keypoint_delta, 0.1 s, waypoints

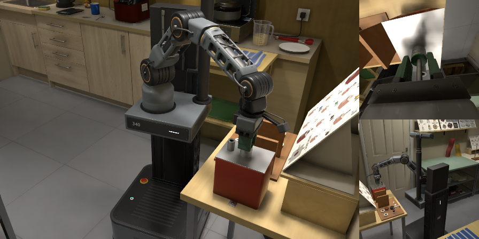R 213 549 792, 0 100 0, -49 0 -87, 36. Base. Camera 748, 1 51 86, 100 -1 0

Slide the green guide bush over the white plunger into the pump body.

R500500500505499508495499491 B500500500
